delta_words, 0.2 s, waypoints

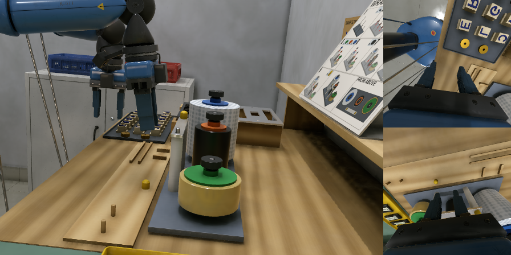R -73 171 715, 17 99 -1, 7 0 100, 30. L -213 219 982, -1 100 1, 100 1 3, 52. Base. Camera 303, 2 24 97, 100 -8 0

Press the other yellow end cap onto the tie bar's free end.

R left 4 down 18 near 22 tipaway 0 L right 0 tipaway 0 B500500500
